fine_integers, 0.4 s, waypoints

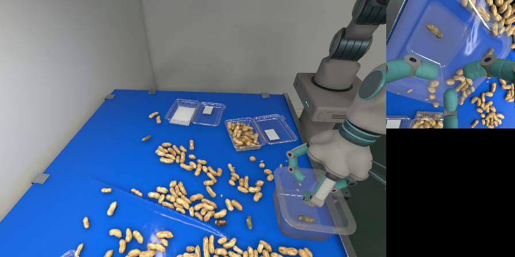R 310 620 928, 19 8 -98, 98 9 20, 40, tips 0 -30 160, 26 15 161, -25 14 160. Camera 541 916 1384, 14 -73 -67, -99 -14 -5
30961,61953,92845,20410,22579,2895,3958,0,-2994,16023,2580,1489,16107,-2530,1428,16046

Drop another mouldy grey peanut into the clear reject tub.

33246,60710,93720,20529,22487,3147,4010,0,-2974,16121,2608,1493,16103,-2518,1440,16019
